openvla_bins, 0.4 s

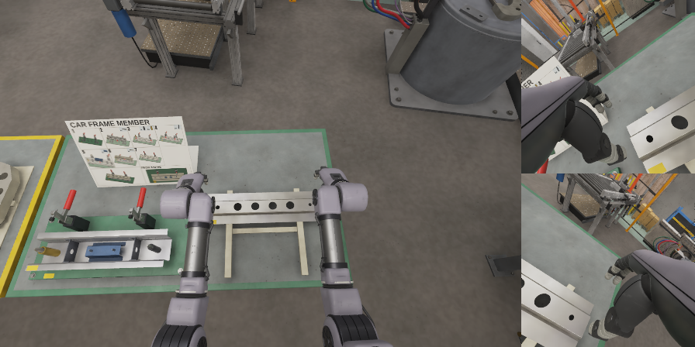R 210 53 865, -3 43 90, -5 -90 43, 74, tips 15 4 124, 25 93 125, 5 94 125, -11 40 66, -27 38 60. L -201 69 858, 3 43 90, 5 90 -43, 67, tips 15 -6 124, 24 -88 126, 5 -88 125, -11 -40 66, -27 -37 59. Base. Head 0 64. Camera 985, 0 -44 -90

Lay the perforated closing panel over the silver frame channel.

131 146 159 129 129 130 167 128 132 128 128 125 128 128 127 128 128 128 128 128 128 128 133 145 160 129 127 130 170 128 131 128 128 128 128 128 127 128 128 128 128 128 128 128 128 128 128 128 128
